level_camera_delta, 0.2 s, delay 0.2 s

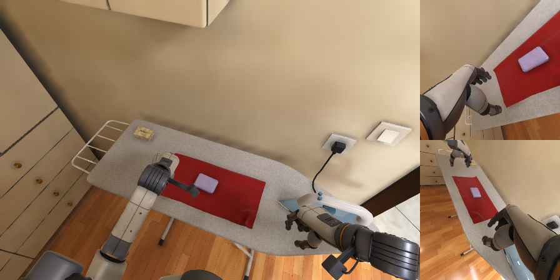R 225 582 146, -19 98 -8, -34 1 94, 14, tips 15 26 124, 15 68 126, 7 43 74, -10 40 66, -21 39 59. L -136 650 351, -25 96 9, -25 2 -97, 74, tips 15 -2 124, 21 -91 126, 4 -92 125, -13 -92 122, -28 -93 108. Camera 1664, 1 79 61, 100 -1 0

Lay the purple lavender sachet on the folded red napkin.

R500500500500500500501t500500500i499500500m500500500r500500500l500500500 L424475487498495496500t500500500i500500500m500500500r500500500l500501501
